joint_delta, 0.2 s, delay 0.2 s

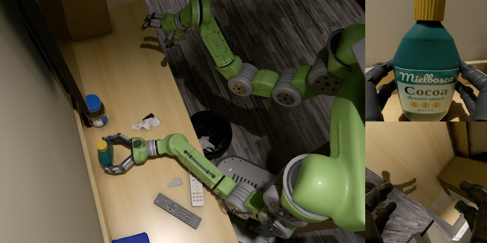R joints 4 23 29 90 133 129 121, 673 -237 255, 61 -5 -79, 79 16 60, 104, tips 18 -60 146, 18 60 147, -18 61 147, -18 -60 147. L joints -16 -13 33 71 83 59 -22, 633 237 106, 83 55 -11, 56 -83 1, 91, tips 19 54 147, 18 -53 147, -18 -53 147, -18 53 147. Torso joints 637. Camera 313 449 1151, 12 -40 -91, -90 -43 7

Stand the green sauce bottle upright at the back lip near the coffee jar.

R500501500499500500500501t500500500i500500500m500500500r500500500 L500499501500502500497504t500503500i500498500m500498500r500503500
